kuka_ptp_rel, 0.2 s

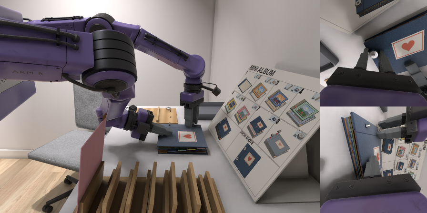R joints 85 -6 55 88 -13 105 3, 543 65 42, 93 -8 -37, 37 -4 93, 0. L joints 102 -17 -12 40 38 -74 154, 655 123 46, -1 0 -100, -80 -60 0, 32. Torso joints 736. Base. Camera 342 -581 348, 25 92 -30, 97 -26 0

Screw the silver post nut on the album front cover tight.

L: PTP_REL {A1 0.20, A2 -0.16, A3 -0.10, A4 0.45, A5 -0.06, A6 0.68, A7 0.24}
